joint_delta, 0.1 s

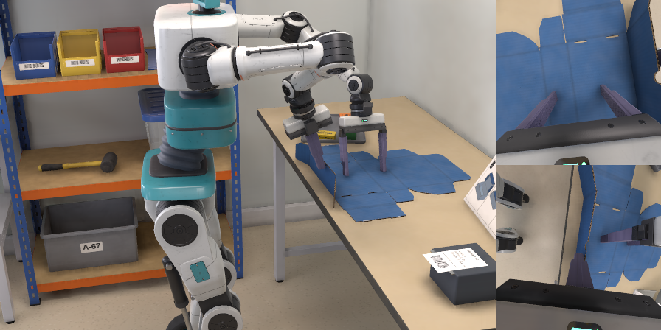R joints 99 13 -121 119 64 -63 17, 378 -19 74, 29 6 -95, 95 12 30, 0. L joints 86 19 -116 73 103 -50 -33, 527 49 17, 4 -26 -96, -99 -13 0, 108. Torso joints 388. Base. Camera 26 -1814 857, 7 92 -40, 100 -9 -2

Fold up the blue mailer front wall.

R506552488518563511431524 L488496496491496508493501 B500500500
